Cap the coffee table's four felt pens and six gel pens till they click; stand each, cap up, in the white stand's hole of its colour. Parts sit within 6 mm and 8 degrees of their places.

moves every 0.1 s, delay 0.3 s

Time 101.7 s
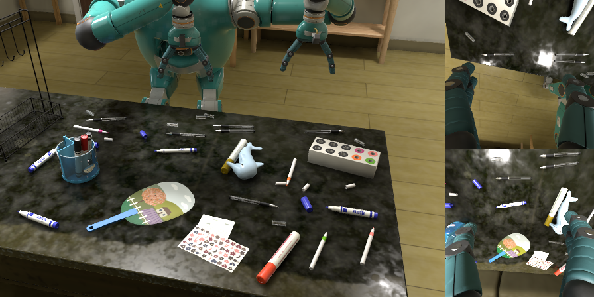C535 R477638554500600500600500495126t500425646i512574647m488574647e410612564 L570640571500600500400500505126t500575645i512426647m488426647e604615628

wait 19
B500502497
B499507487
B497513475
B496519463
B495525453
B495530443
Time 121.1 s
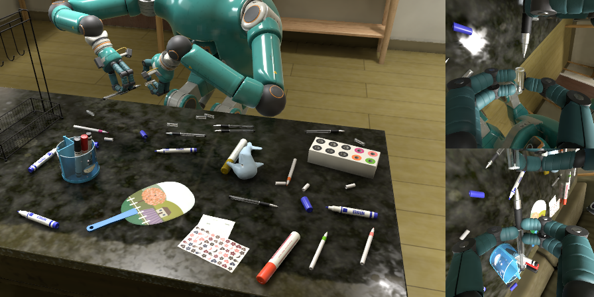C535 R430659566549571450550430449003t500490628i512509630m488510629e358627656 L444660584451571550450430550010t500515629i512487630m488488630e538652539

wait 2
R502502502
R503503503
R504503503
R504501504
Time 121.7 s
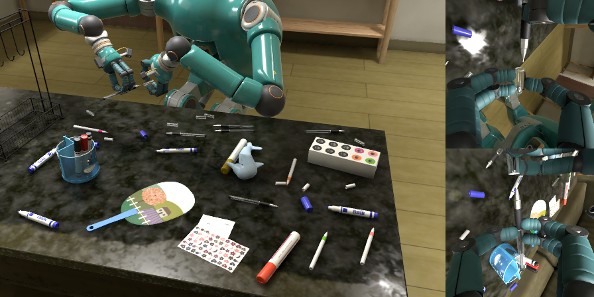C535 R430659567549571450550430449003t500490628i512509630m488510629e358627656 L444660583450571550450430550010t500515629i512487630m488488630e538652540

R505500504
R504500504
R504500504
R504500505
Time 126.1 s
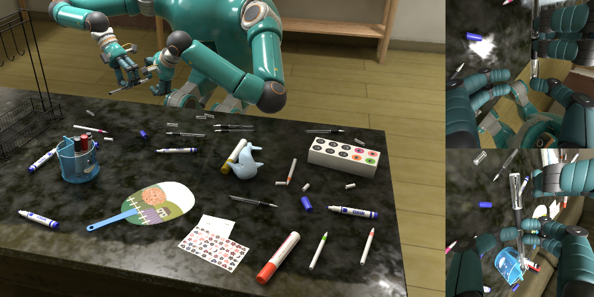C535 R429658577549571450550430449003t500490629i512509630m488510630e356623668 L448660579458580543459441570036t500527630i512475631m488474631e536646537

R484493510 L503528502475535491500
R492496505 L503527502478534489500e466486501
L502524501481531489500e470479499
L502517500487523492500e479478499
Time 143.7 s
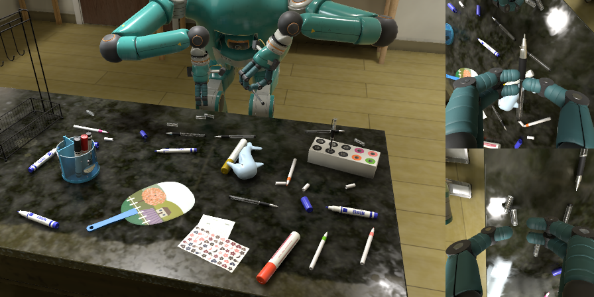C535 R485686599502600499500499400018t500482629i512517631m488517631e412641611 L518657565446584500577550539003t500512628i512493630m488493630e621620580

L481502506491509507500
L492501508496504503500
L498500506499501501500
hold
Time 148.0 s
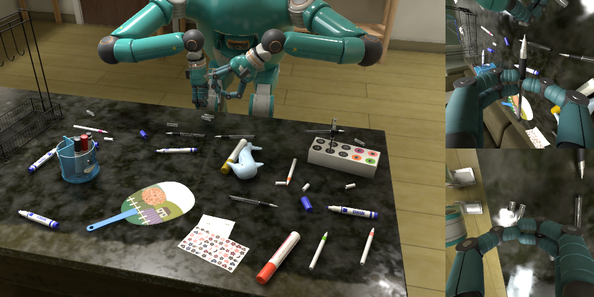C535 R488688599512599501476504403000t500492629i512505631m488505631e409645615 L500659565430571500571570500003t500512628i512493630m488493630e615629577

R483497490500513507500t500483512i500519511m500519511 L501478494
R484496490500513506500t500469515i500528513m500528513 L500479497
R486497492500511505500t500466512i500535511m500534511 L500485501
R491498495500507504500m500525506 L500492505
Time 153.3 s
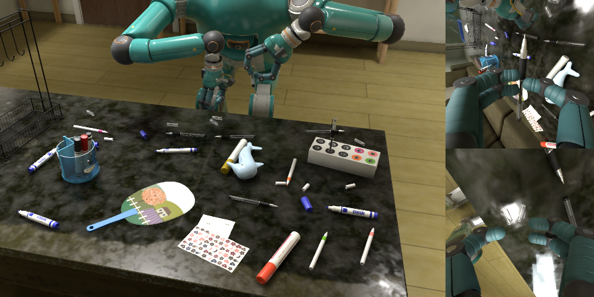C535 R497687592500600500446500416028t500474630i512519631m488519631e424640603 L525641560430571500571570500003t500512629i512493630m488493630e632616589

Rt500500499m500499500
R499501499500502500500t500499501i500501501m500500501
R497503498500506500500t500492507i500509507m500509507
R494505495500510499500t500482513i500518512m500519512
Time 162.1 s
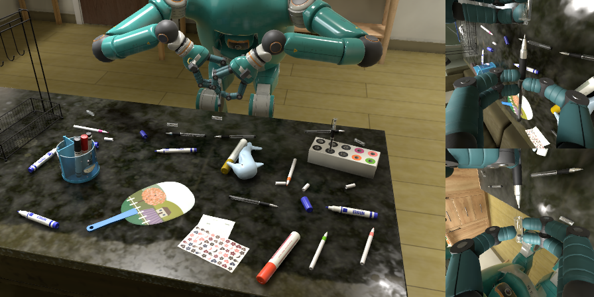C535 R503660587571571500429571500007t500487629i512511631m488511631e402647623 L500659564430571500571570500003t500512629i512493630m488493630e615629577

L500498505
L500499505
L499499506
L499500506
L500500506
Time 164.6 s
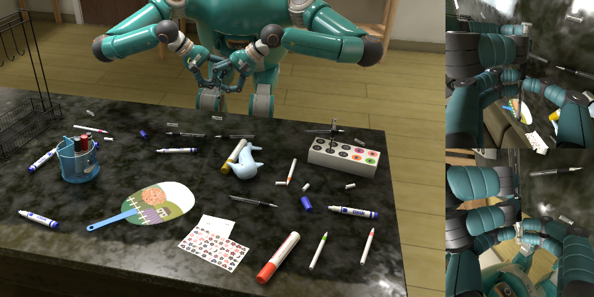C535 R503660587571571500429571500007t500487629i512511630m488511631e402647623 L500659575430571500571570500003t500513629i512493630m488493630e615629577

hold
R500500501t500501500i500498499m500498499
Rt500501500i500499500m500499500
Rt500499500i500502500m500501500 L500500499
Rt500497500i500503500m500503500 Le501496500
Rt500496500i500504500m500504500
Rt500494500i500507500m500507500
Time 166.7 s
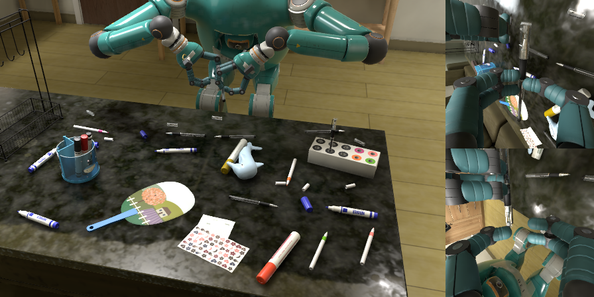C535 R494659587564576501425564485019t500482629i512518630m488517630e399642625 L505659569426567495566574513003t500513629i512493630m488493630e622628582

R464532499482463522500t500499501i500500501m500501501 L547502463518472519500e534477538
R464532500485463521500 L544503467517475519500e525477532
R468529500489466519500m500502501 L539503473515479518500
R476521500493474515500 L532502482511485514500
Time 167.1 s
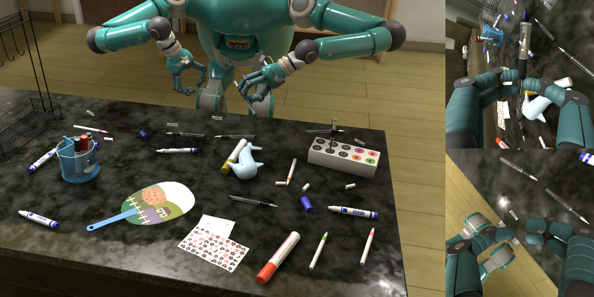C535 R479671587538593502431529434015t500484628i512516629m488515630e397640626 L525659553417551477532577555003t500513629i512493630m488493630e640621598

R485513499496483510500 L525502490509490511500
R489509499498486508500 L521501494508491510500e510506517
R489509500498487507500 L520502496507492509500e510507517
R489509499498488507500 L520501496507492509500e510513518
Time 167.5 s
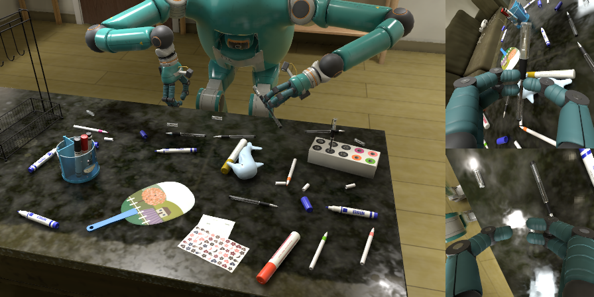C535 R467681587516599501458508409018t500482629i512517630m488517630e397639626 L538659544414538465501569572003t500513629i512493630m488493630e647618608

R490509500499489507500 L523502498508492511500e512527525
R493506499499490506500 L529501501510490514500e513536534
R494505500499492504500 L535501503511489516500e512542542
R494506500499493504500 L538501503512489518500e508546545
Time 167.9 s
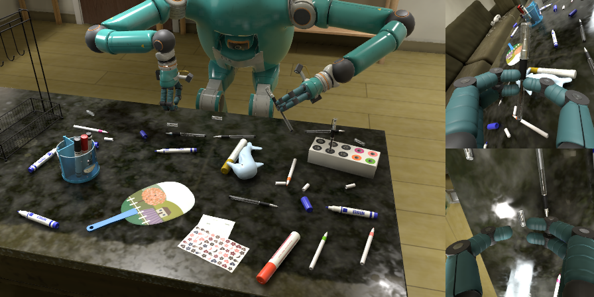C535 R462685587506600501475502403018t500482629i512517630m488517630e397639626 L547660542414530459483559579003t500513629i512493630m488493630e651624616

R496504500500495503500 L546501505514488522500e501554553
L554503507517487527500e492561560
L550507507516489526500e483559552
L537512504513492522500e478550536
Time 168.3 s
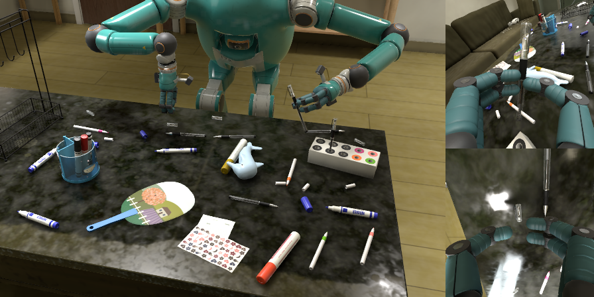C535 R460687587500600500486500401018t500482629i512517630m488517630e397639626 L565659543416516448456535583003t500513629i512493630m488493630e655644636

L519516500508495515500e480536518
L504518497503498507500
L498515496501499502500
L498510497
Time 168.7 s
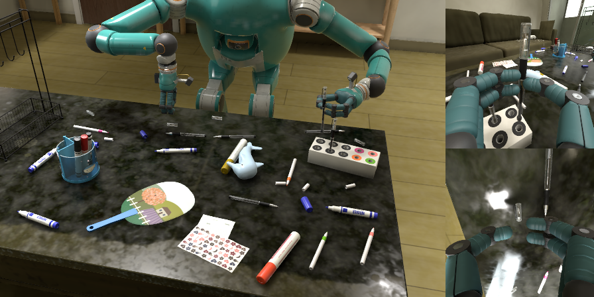C535 R460687587500600501486501401018t500482629i512517630m488517630e397639625 L581664545421501439439502579003t500513629i512493630m488493630e647665653

L499505499
L499502500
hold
hold
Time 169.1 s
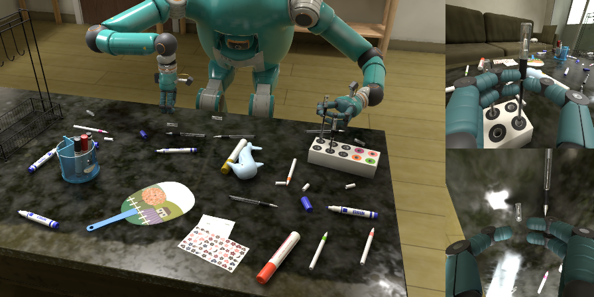C535 R460687587500600501486501401018t500482629i512517630m488517630e397639625 L581668544421500438438500579003t500513629i512493630m488493630e645668652

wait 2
L501501500
L501503500
L501504500
L500505500
L500506500
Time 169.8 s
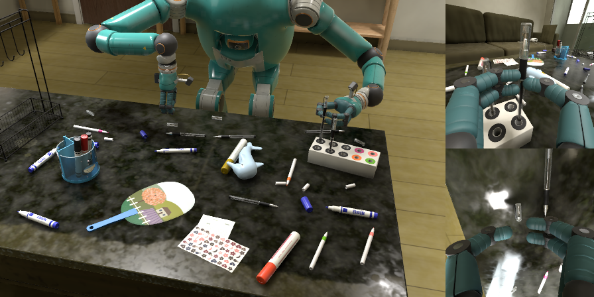C535 R460687587500600501486501401018t500482629i512517630m488517630e397639625 L581669544421500438438500579003t500513629i512493630m488493630e644669652

L500506501
L500506501
L500506500
L499505500
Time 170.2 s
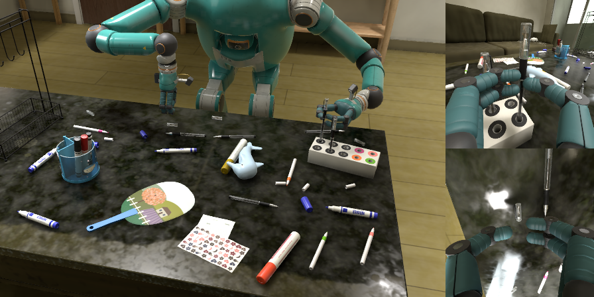C535 R460687587500600501486501401018t500482629i512517630m488517630e397639625 L581671544421500438438500579003t500513629i512493630m488493630e643670653

L499505500
L500505500
L500505500
L500505500
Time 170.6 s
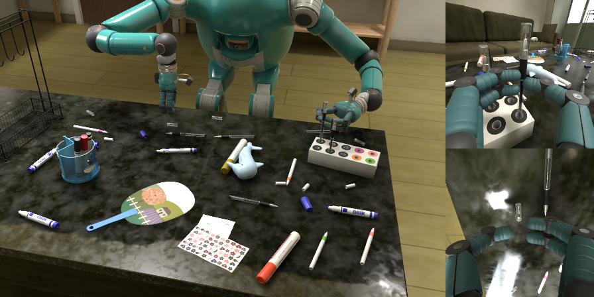C535 R460687587500600501486501401018t500482629i512517630m488517630e397639625 L581674544421500438438500579003t500513629i512493630m488493630e642672653

L500505500
L500505500
L500506500
L500506500
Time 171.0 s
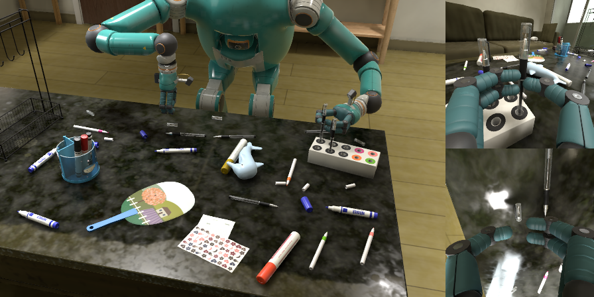C535 R460687587500600501486501401018t500482629i512517630m488517630e397639625 L581676544421500438438500579003t500513629i512493630m488493630e641673653

L500506501
L500505501
L500503500t500486491
hold
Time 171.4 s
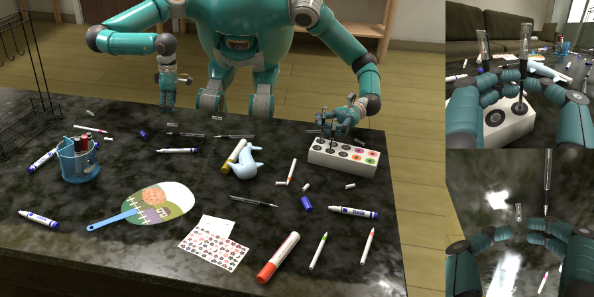C535 R460687587500600501486501401018t500482629i512517630m488517630e397639625 L581678544421500438438500579003t500513629i512493630m488493630e640674653

hold
Lt500488493i500511493m500511492
Lt500495497i500505497m500505497
Lt500501500i500499500m500499500
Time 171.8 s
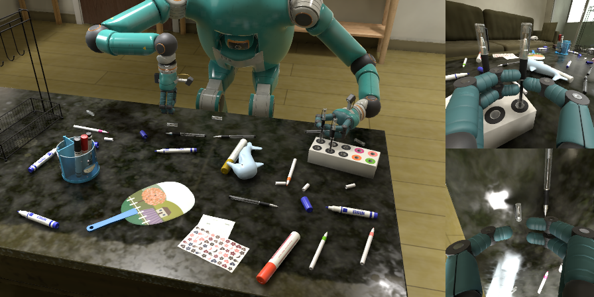C535 R460687587500600501486501401018t500482629i512517630m488517630e397639625 L581679544421500438438500579003t500513629i512493630m488493630e640675653

Lt500502500i500498500m500498500
Lt500503500i500497500m500497500
Lt500504500i500496500m500496500
Lt500507500i500490500m500491500
Lt500504500m500491500
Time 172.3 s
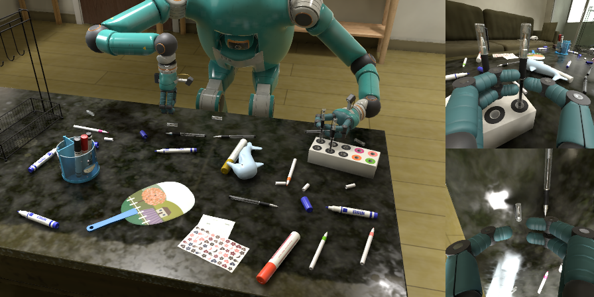C535 R460687587500600501486501401018t500482629i512517630m488517630e397639625 L581679544421500438438500579007t500515629i512491630m488491630e640675654

hold
hold
hold
hold
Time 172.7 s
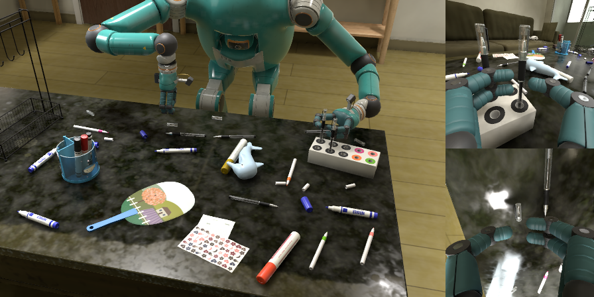C535 R460687587500600501486501401018t500482629i512517630m488517630e397639625 L581679544421500438438500579021t500520629i512482630m488482630e640675654

hold
hold
L501500501
L505499503
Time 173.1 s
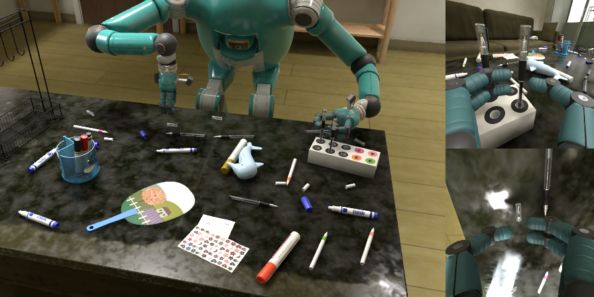C535 R460687587500600501486501401018t500482629i512517630m488517630e397639625 L581679544421500438438500579022t500520629i512481630m488481630e640675654

L509497507
L512487510
L514475511
L514462510e517476509
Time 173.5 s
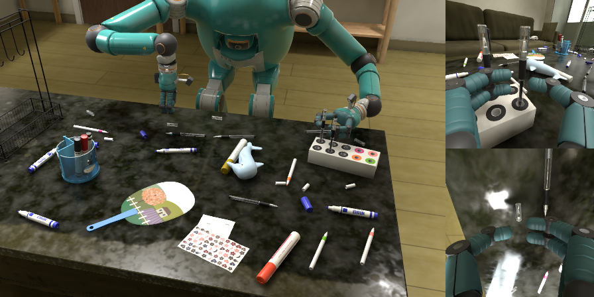C535 R460687587500600501486501401018t500482629i512517630m488517630e397639625 L583679545421500438438500579022t500520629i512481630m488481630e640674655

L510452508t500498500i500502500m500502500e516477506
L501452506496503494500t500497499i500501500m500501500e515478500
L491459505492505487500t500498500
L476471503487509478500t500498499i500501500m500501500
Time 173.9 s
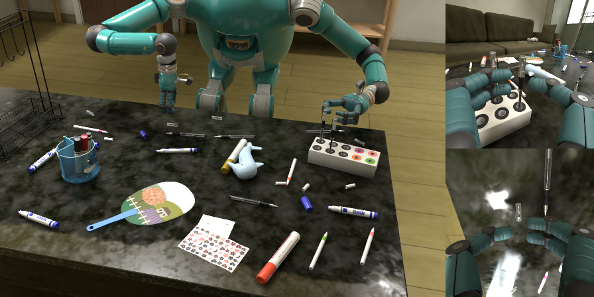C535 R460687587500600501486501401018t500482629i512517630m488517630e397639625 L588663550421500438438500579021t500520629i512482630m488481630e646665659

L462484501481514470500t500496498i500503499m500503499
L454492500477518466500t500494497i500505498m500505498
L451495500475522465500t500501501i500500501m500500501e509458449
L448496499474526466500e503453440
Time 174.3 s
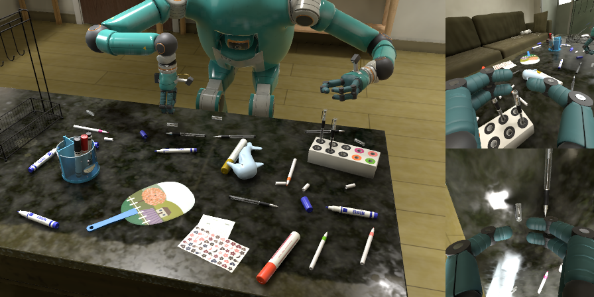C535 R460687587500600501486501401018t500482629i512517630m488517630e397639625 L579651551416515448455533583017t500517628i512483630m488483630e653653651

L446496498473529467500e494448434
L459498499480524476500t500502501e490455448
L476498500488516486500e492470470
L485499500493511492500e493479480
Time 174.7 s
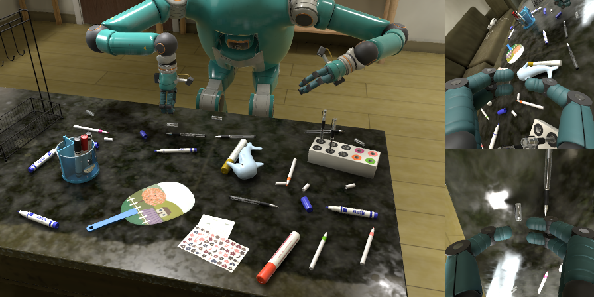C535 R460687587500600501486501401018t500482629i512517630m488517630e397639625 L556650552415542469512573567016t500517629i512484631m488483631e654633626

L486499500493510493500e493476483
Re501501500 L486500500493510493500e492476483
Re501500501 L486498500493510494500e491480483
Re499497501 L486499500494510494500e490488482
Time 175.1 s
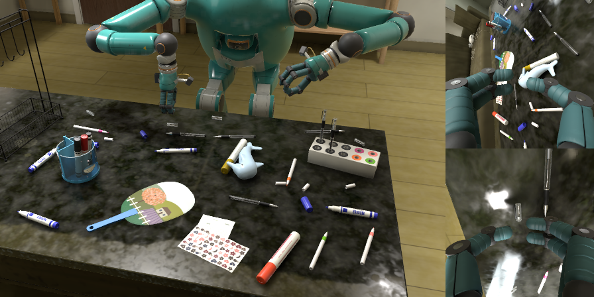C535 R460687587500600501486501401018t500482629i512517630m488517630e397639625 L548650552418553479537578551018t500518629i512484631m488483631e651621615

L484500500494510493500
L481499500494512492500
L478500500494514491500
L477500500493514491500
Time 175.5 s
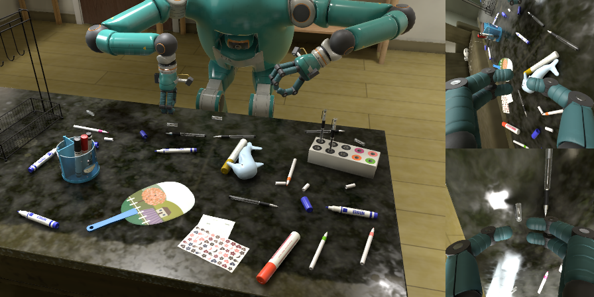C535 R460687587500600501486501401018t500482629i512517630m488517630e397638625 L541649552420559486551578536018t500518629i512484631m488483631e646617607

L476502503496511490500
L471510507503504486500
L468519512511494483500
L470525516517481481500
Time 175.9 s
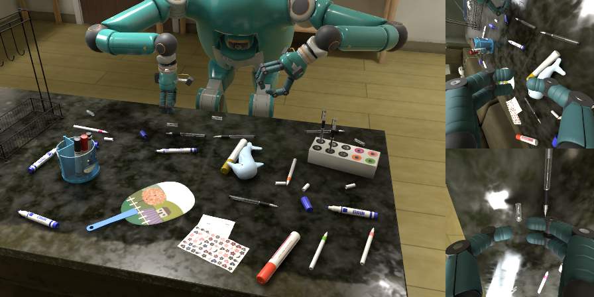C535 R460687587500600501486501401018t500482629i512517630m488517630e397638625 L532650553428569496567572518018t500518629i512483631m488483631e636627594

L475529519521470480500
L477529520520464480500
L477529520518462480500
L479531518515460480500
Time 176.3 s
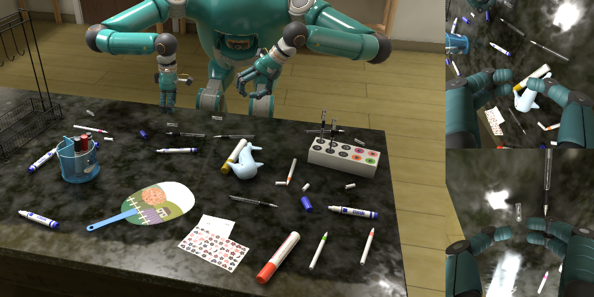C535 R460687587500600501486501401018t500482629i512517630m488517630e397638625 L520661560449586500575544549018t500518629i512483631m488483631e619630580

L482534515512458480500
L487535510509459481500e454509488
L492534506506463482500e461509493
L497526503503472487500e473508497
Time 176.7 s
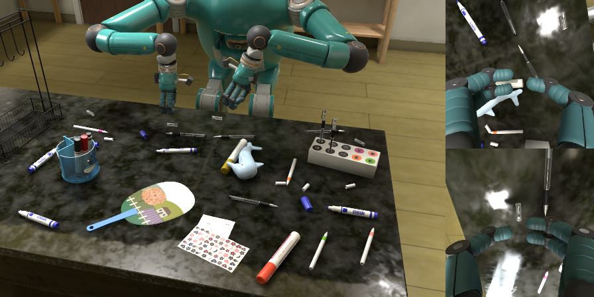C535 R460687587500600501486501401018t500482629i512517630m488517630e397638625 L512675567478598499541510591018t500518629i512483631m488483631e598634571

L499517501501482492500
L500508500500491496500
L500502500
L500500500500500500500
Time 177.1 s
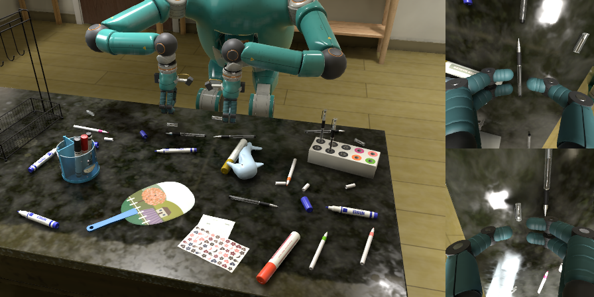C535 R460687587500600501486501401018t500482629i512517630m488517630e397638625 L510686569498600500500500600018t500518629i512483631m488483631e585637569

hold
R500501500 L500500500
R500505501
R499510501
R499517501499500500500 L501505500
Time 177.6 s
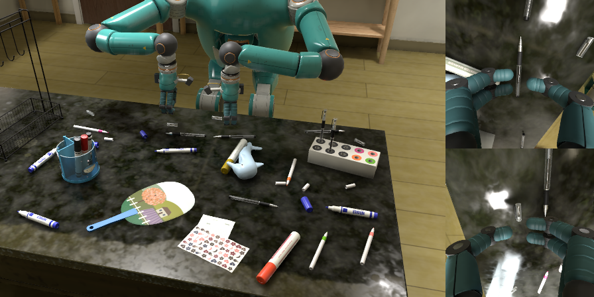C535 R460687587500600501486501401018t500482629i512517630m488517630e397638626 L510687569500600500498500600018t500518629i512483631m488483631e585637569

R499523500 L502511499
R500525501 L501518499501501500500
R501524501 L500523498
R501520501500500499500 L500526499
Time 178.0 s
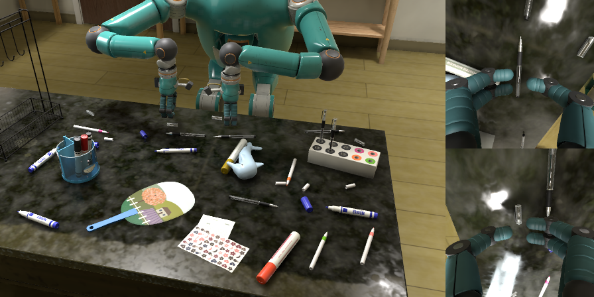C535 R460694587500600500486500401018t500482629i512517630m488517630e397641627 L511689569500600500498500600018t500518629i512483631m488483631e585638569

R500515501 L501524500
R500509500 L501520501
R500506499t500505500i500496500m500496500 L500515500
R500504500t500506500i500495500m500495500 L500510500
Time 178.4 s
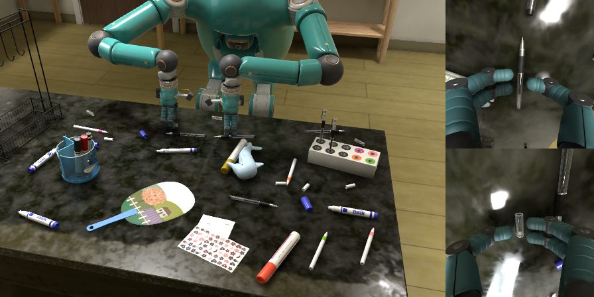C535 R460702587500600500486500401018t500482629i512517630m488517630e398646629 L511699568500600501499499600018t500518629i512483631m488483631e586643571

R500503500m500495500 L500506500t500495500i500504500m500504500
Rt500499500i500498500m500498500 L500504499i500505500m500505500
R500503501t500500499i500499499 L500504500t500495500i500505500m500505500
Rt500502498i500498499m500498499 L500504501t500497500i500505500m500505500
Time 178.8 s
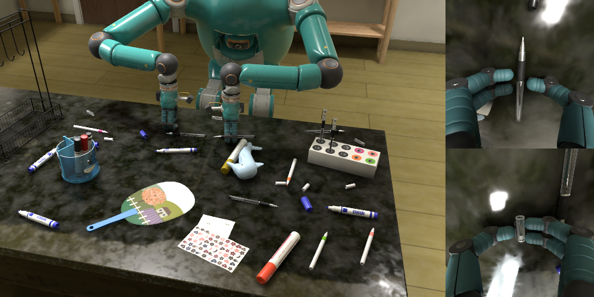C535 R460704587500600500486500401011t500486629i512514630m488514630e398646629 L511704568500600501499499600016t500517629i512484631m488484631e586646572

Rt500503498 Lt500497500i500505500m500504500
Rt500504499i500497499 Lt500502500i500499500m500502500
Rm500498499 Lt500496497i500503498m500503498
Lt500490493i500508495m500508495
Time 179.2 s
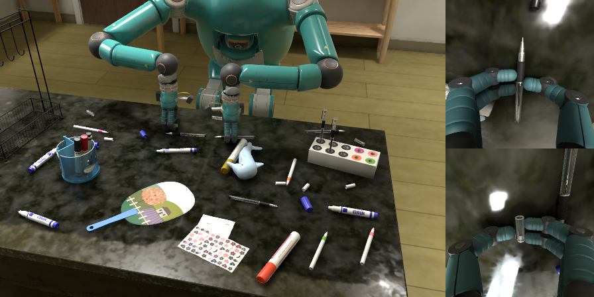C535 R460704587500600499486499401011t500485628i512513630m488513630e398646629 L511704568499600500499500600007t500513629i512489630m488489630e586646572

Rm500497499 Lt500485490i500512493m500511493
Lt500487492m500511495
R500500501 L500500501t500488493i500511495
R500496501 L500496501t500490495i500509496m500509496
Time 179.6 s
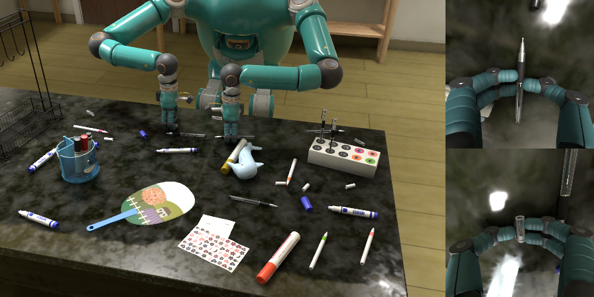C535 R460704587500600499486500401010t500486628i512513630m488513630e398646629 L511704568499600500499500600004t500511627i512490629m488490628e586646572

R501487500 L500488500t500492496i500508497m500508497
R502477500500502499500 L499478499500502501500t500491495
R507470501500508496500 L497468498499510504500t500490495i500510496m500509496e505482495
R515466502501515492500 L495463498498519509500e511479495
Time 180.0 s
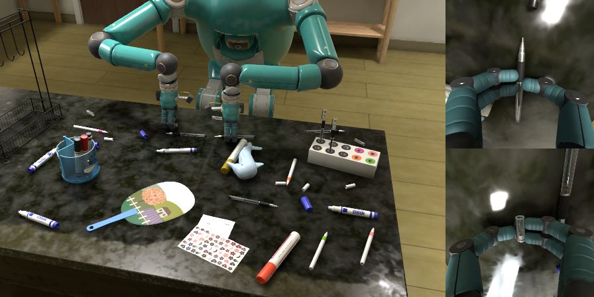C535 R460701587501600500486500401010t500486629i512513630m488513630e398645629 L511702568500600501499499600004t500511628i512490629m488490629e586645571

R525464504504526486500e499492497 L494463496496529514500
R533464505507534481500 L494467495494537518500
R537466505509537480500 L493468494491540520500
R538470504512537479500 L493469494488542521500
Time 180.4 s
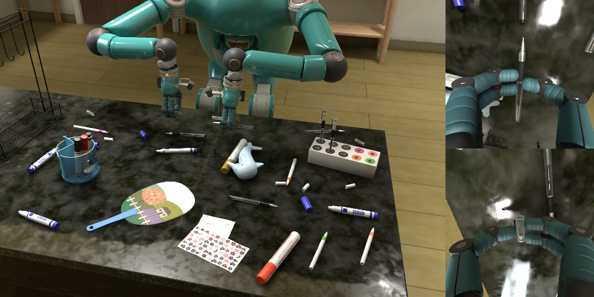C535 R467687588513599500464505407010t500486629i512513630m488513630e397642627 L509687567487599499525504597003t500511629i512491630m488490630e591638570

R539470504515538478500 L492469494484542522500
R541470505519537478500 L491469494480540522500
R540470505521534478500 L491470495477537521500t500489493i500510494m500510495
R536472502521531480500 L492472497476534520500
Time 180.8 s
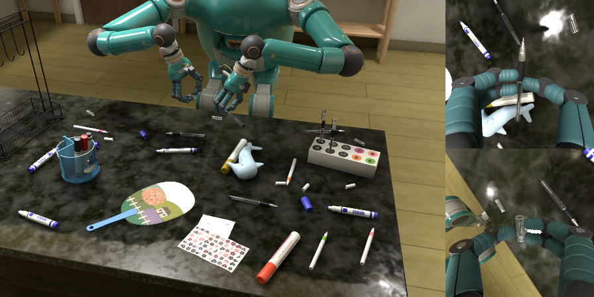C535 R484673590543590501426535442010t500486629i512513630m488513630e398644627 L505673565457590500570534563003t500511629i512491630m488491630e603635573

R527479497518523484500 L494479502480526516500t500488492i500511493m500511494
R518487492512515489500 L496487507487516510500
R509494490506508494500 L498493509493508505500t500487491i500512493
R503498492 L500497507498503502500
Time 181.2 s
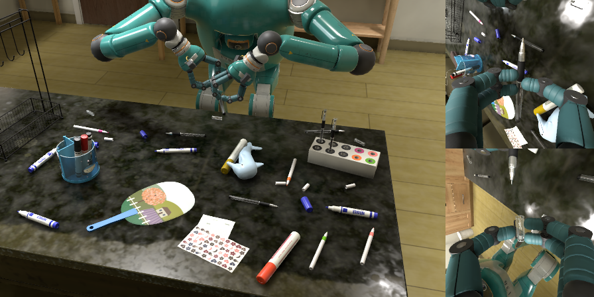C535 R499661590567574500426567491010t500486629i512513630m488513630e401648625 L501661564433574500574567510003t500511629i512491630m488491630e612636577

R500500495 L500500505t500486491m500512493
R500500498500500500500 Le501497500
Lt500485490i500513492m500513492
hold
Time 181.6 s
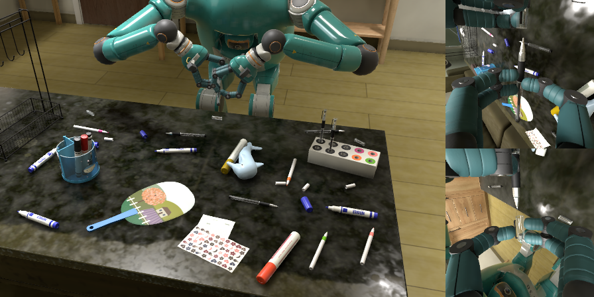C535 R502659587571571499429571500010t500486629i512513630m488513630e403649624 L500659567429571501571571500003t500511629i512491630m488491630e613637578

hold
L499500499
L498499500
L498499502
L499500504
